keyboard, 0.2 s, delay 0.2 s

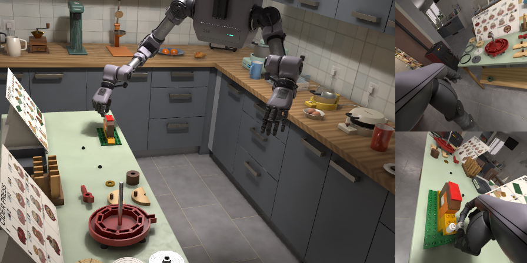R -381 810 1930, 0 100 0, -27 0 -96, 4, tips 15 32 108, 22 57 109, 5 45 63, -12 43 55, -28 40 51. L 316 551 1373, 0 100 0, 41 0 91, 96, tips 15 12 123, 26 -105 124, 5 -106 125, -16 -106 122, -40 -102 103. Base. Camera 1730, 4 40 92, 99 -10 0

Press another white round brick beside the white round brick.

R> f2 x4
